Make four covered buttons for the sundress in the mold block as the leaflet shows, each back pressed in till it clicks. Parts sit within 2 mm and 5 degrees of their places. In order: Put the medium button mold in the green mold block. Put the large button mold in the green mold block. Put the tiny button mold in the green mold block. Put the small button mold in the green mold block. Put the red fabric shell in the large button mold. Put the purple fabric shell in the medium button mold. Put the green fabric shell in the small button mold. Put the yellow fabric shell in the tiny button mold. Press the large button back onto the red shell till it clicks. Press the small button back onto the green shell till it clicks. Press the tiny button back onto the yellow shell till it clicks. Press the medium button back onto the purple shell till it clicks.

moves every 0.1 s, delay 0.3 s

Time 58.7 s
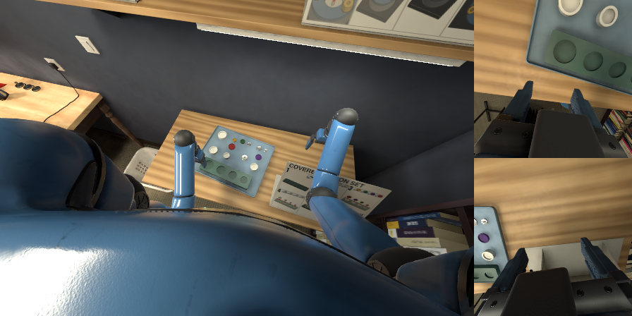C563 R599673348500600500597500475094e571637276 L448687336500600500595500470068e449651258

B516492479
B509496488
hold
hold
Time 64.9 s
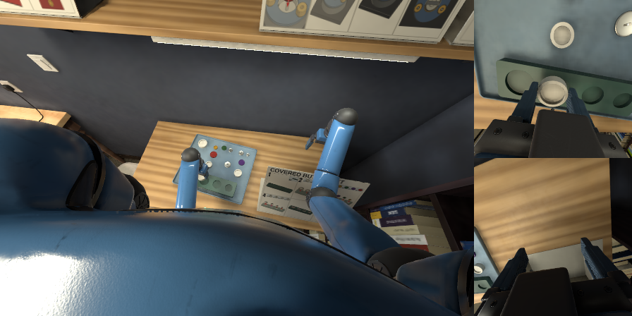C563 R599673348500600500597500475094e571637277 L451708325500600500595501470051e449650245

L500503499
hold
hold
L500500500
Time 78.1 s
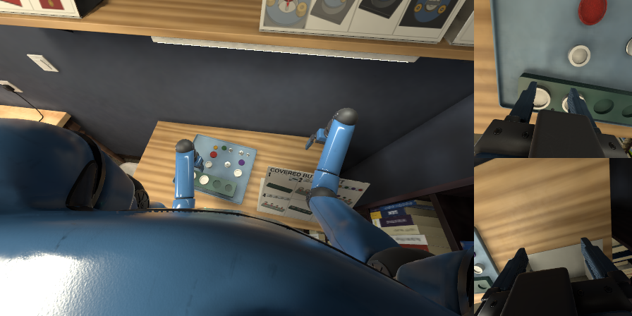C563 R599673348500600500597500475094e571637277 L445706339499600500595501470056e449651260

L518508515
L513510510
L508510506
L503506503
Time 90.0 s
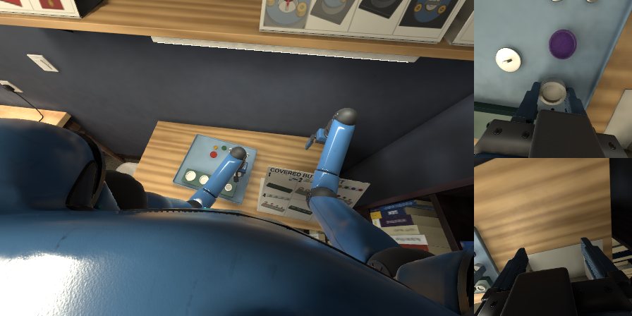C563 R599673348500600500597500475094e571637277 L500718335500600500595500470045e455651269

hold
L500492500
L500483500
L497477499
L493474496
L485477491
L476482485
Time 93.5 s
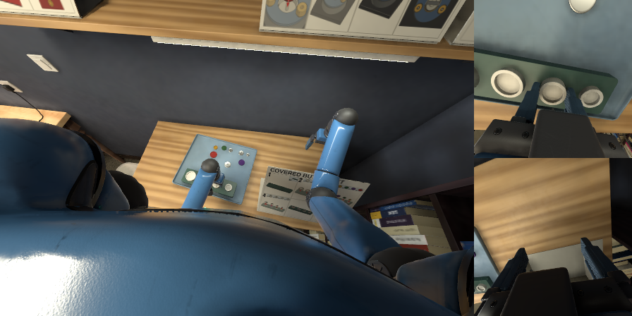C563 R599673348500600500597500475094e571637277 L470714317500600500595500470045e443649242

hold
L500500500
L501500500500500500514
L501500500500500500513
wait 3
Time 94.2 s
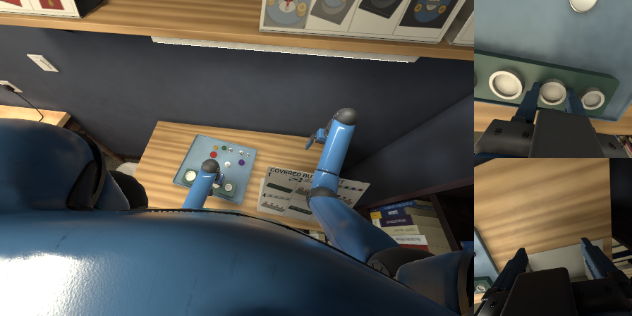C563 R599673348500600500597500475094e571637277 L471714317500600500595500470045e443649243

hold
hold
hold
L500493501
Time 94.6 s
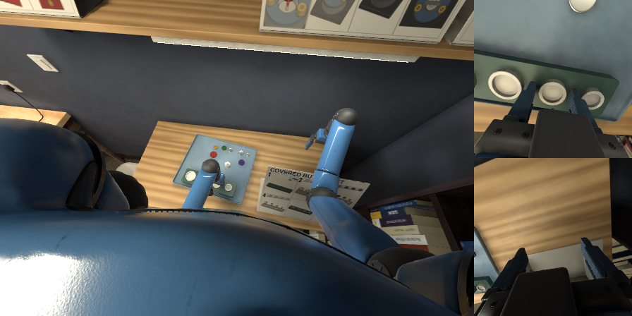C563 R599673348500600500597500475094e571637277 L471714317500600500595500470058e443649243

L499486503
L498484509
L497485517
L496489525
L495493529
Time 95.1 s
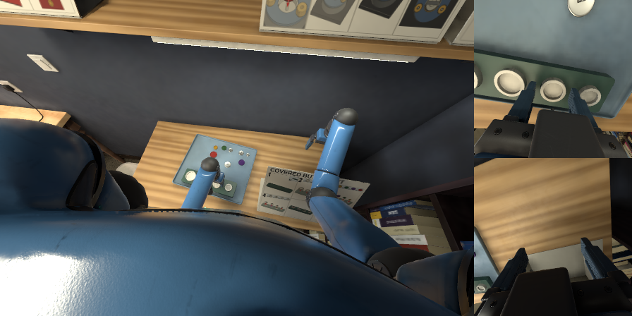C563 R599673348500600500597500475094e571637277 L470710319500600500595500470058e444650244

L494496532
L494498535
L494499536
L494500536
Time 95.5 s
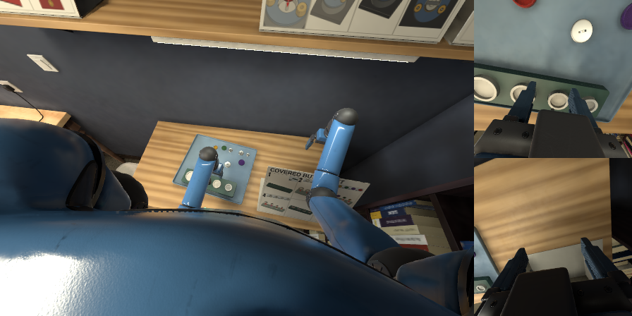C563 R599673348500600500597500475094e571637277 L468706334500600500595500470058e448651254

L494502535
L494503535
L494504534
L493505531
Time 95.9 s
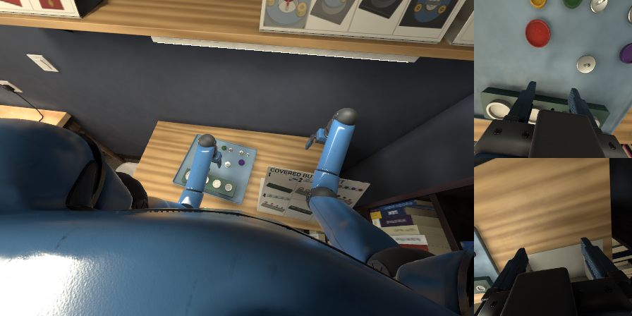C563 R599673348500600500597500475094e571637277 L465707348500600500595500470058e451651269

L494507527
L495509523
L497510517
L499510511
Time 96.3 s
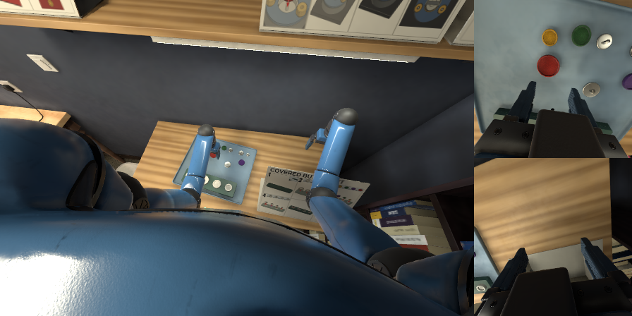C563 R599673348500600500597500475094e571637277 L463709361500600500595500470058e452648282

L500507505
hold
hold
hold
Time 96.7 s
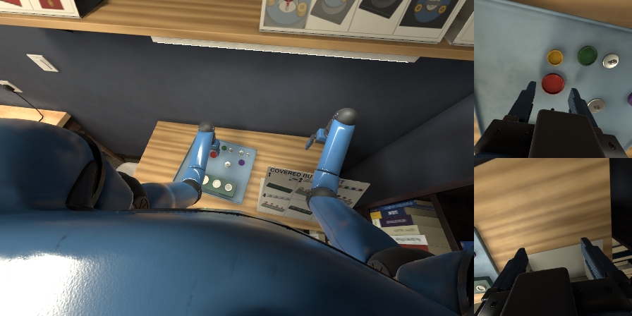C563 R599673348500600500597500475094e571637277 L462713367500600500595500470058e453647288

L500503499
L500506499
L500509499
L501511500
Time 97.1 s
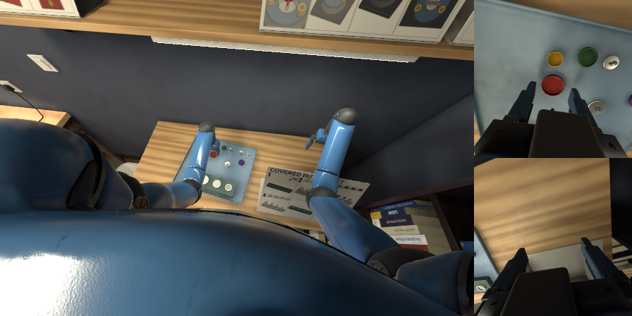C563 R599673348500600500597500475094e571637277 L462714367500600500595500470058e453647288

L501510500
L500507500
hold
hold
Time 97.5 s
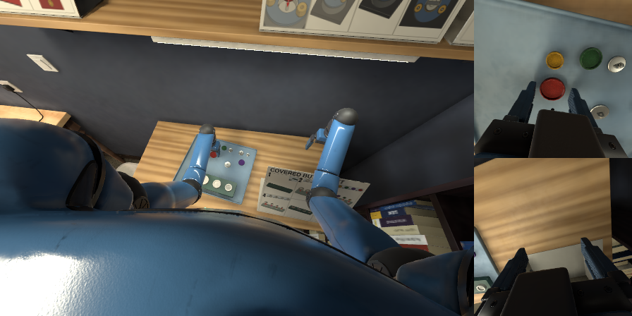C563 R599673348500600500597500475094e571637277 L462718367500600500595500470058e453646288

L500500500501500500482
hold
L500500499500500500500
hold
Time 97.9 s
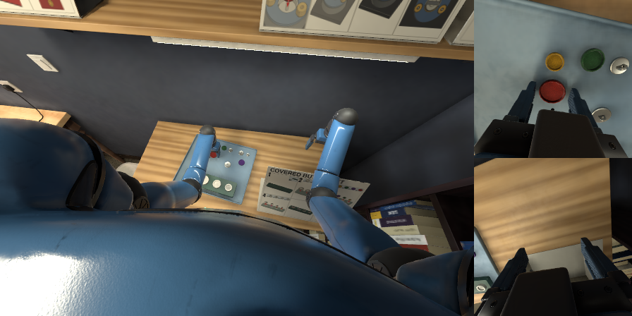C563 R599673348500600500597500475094e571637277 L462719367500600501595500470058e453646288

hold
hold
hold
L500500500500500500494
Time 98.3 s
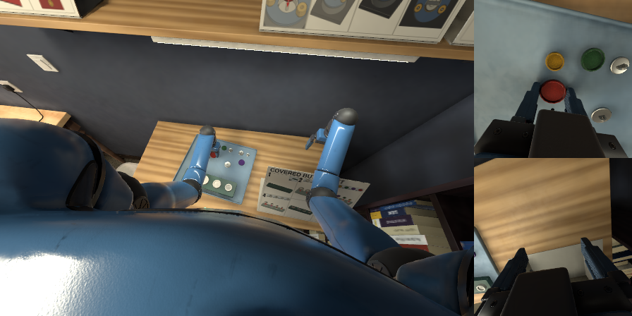C563 R599673348500600500597500475094e571637277 L462719367500600501595500470045e453647288

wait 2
L500492500
L499484500
L498478498
L497475495
L492475489
L486479482
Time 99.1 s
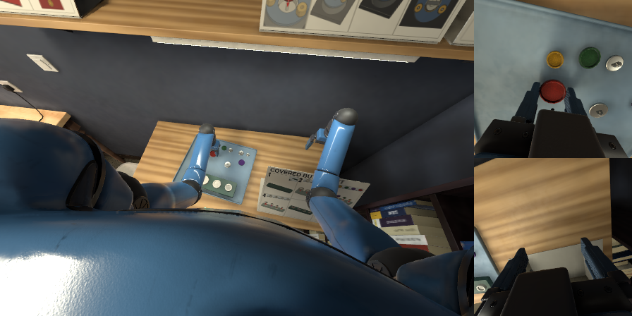C563 R599673348500600500597500475094e571637277 L462713366500600501595500470045e452647287

L481486475
L478492471
L476497469
L475500469
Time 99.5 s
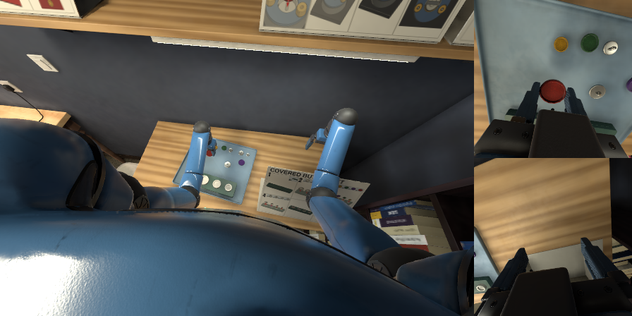C563 R599673348500600500597500475094e571637277 L456704359500600501595500470045e450649279

L476502470
L477503472
L478504473
L480504473
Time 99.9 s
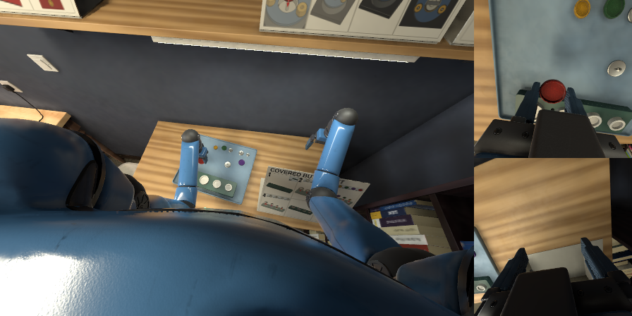C563 R599673348500600500597500475094e571637277 L446704346500600501595500470045e449651266

L482505476
L484506479
L488508484
L492510489
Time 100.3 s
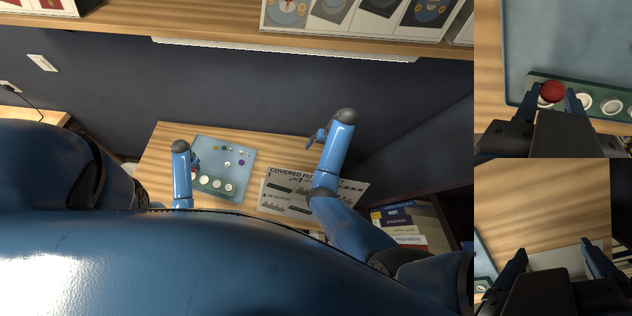C563 R599673348500600500597500475094e571637277 L436706334500600501595500470045e450651255

L495508494
L498504499
L500502500
L501502499
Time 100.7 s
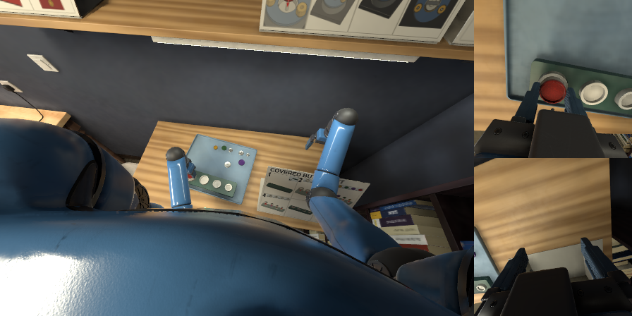C563 R599673348500600500597500475094e571637277 L432709329500600501595500470045e451651251

hold
L500500500
hold
hold
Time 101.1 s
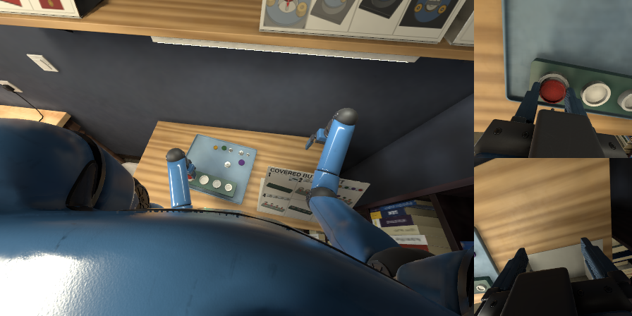C563 R599673348500600500597500475094e571637277 L433710329500600501595500470045e451651251

L500500500
hold
L500501500
L500502500
L500503500
L500503500
L500502500
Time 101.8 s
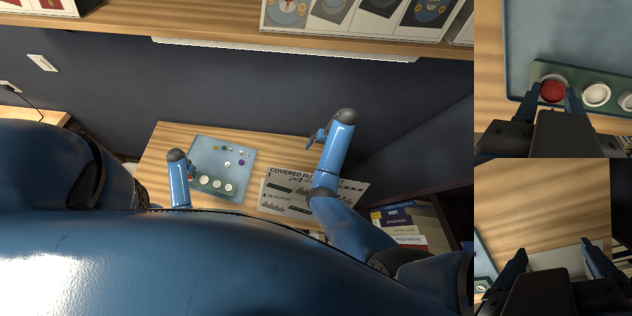C563 R599673348500600500597500475094e571637277 L432711329500600501595500470045e451651251

L500502500
hold
hold
L500501499
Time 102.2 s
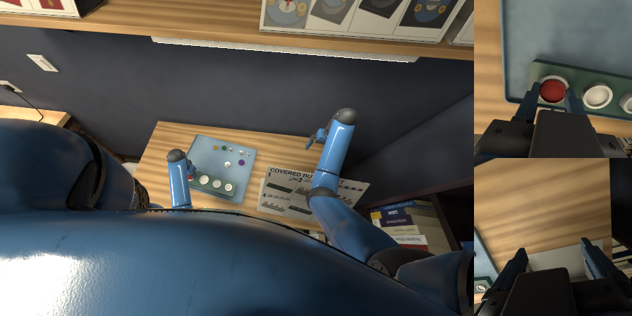C563 R599673348500600500597500475094e571637277 L432712329500600501595500470045e451651251

L500502499
hold
hold
L500501499
L500500499500500500514
L500499499500500500511
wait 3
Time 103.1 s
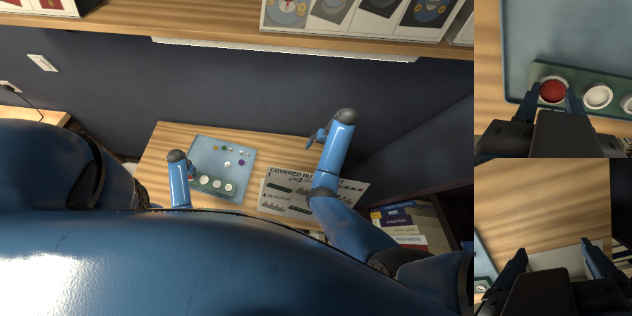C563 R599673348500600500597500475094e571637277 L433712329500600501595500470046e451651251

hold
L500500501
hold
hold
hold
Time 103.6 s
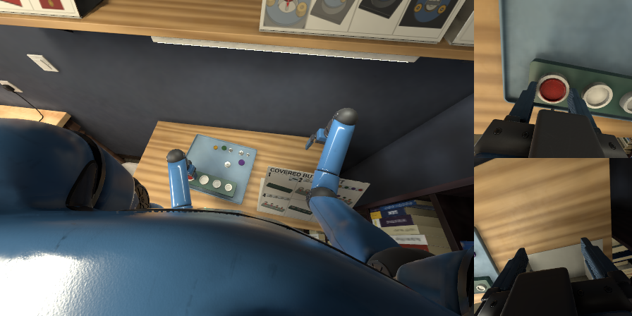C563 R599673348500600500597500475094e571637277 L432712329500600501595500470056e451651251

L501493499
L503487500
L509486503
L515487505
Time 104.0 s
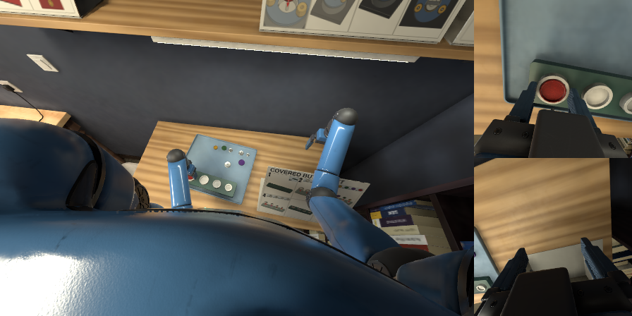C563 R599673348500600500597500475094e571637277 L433711329500600501595500470056e451651251

L520490507
L525494509500500500496
L528496510
L530497510
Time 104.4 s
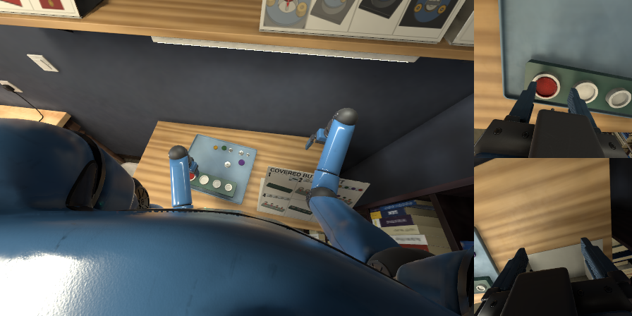C563 R599673348500600500597500475094e571637277 L439705331500600501595501470056e450651252

L531498510500500499506
L532499510
L534500510
L535500511
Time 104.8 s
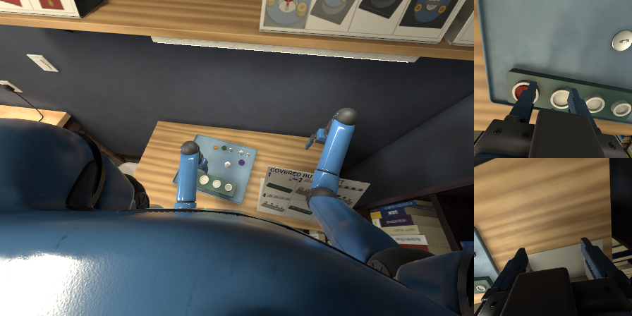C563 R599673348500600500597500475094e571637277 L452704335499600501595501470052e449651255

L535501511
L535501512
L535501512
L535502512
